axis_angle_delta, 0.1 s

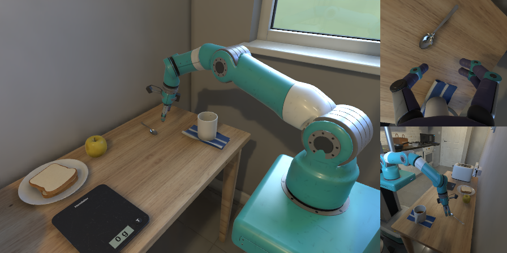R 655 -127 83, 30 -2 -95, 50 -85 17, 53, tips 0 -34 118, 10 33 116, -10 33 116. Camera 58 492 564, 51 -67 -54, -80 -60 0

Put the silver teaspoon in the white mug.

position: 2.4 1.4 -1.0; rotation: -0.03 -0.69 -0.73 8.9; gripper: 5.7; thumb: 0.0 -0.3 -0.3; index: 0.0 0.3 0.0; middle: 0.0 0.4 0.0
